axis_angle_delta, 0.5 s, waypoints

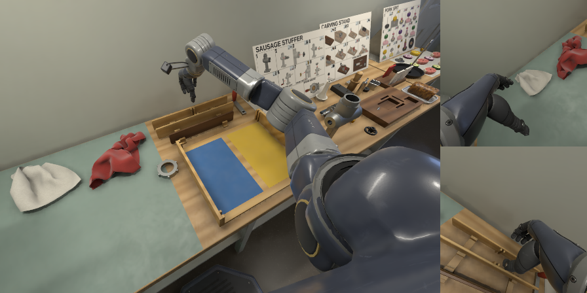R 713 -248 1001, -1 0 -100, 100 1 -1, 52, tips 15 13 124, 21 80 125, 4 80 125, -12 80 122, -28 80 109. L 487 360 1114, 0 0 -100, -100 0 0, 96, tips 15 12 123, 21 -106 124, 4 -106 125, -13 -107 122, -28 -104 102. Base. Head -30 50. Camera 102 -38 1437, 55 -32 -77, -50 -87 0

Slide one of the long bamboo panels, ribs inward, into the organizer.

right position: 1.8 1.2 -4.9; rotation: -0.01 -1.00 -0.08 0.4; gripper: 4.0; thumb: 0.0 0.9 0.0; index: 0.0 -0.7 0.0; middle: 0.0 -0.5 0.0; ring: 0.0 -0.3 0.0; little: 0.0 0.0 0.0
left position: 0.0 0.0 0.0; rotation: -0.16 -0.98 -0.15 0.1
base: 0.0 0.0 0.0
